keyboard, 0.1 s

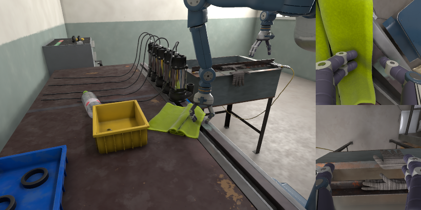R 690 265 1360, 0 100 0, -96 0 -29, 126, tips 0 -75 146, 12 74 147, -12 74 147. L 207 493 870, -5 100 -4, 90 3 -44, 41, tips 0 30 145, 12 -29 147, -12 -29 146. Camera 511, -1 42 91, 100 2 0

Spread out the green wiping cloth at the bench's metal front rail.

-
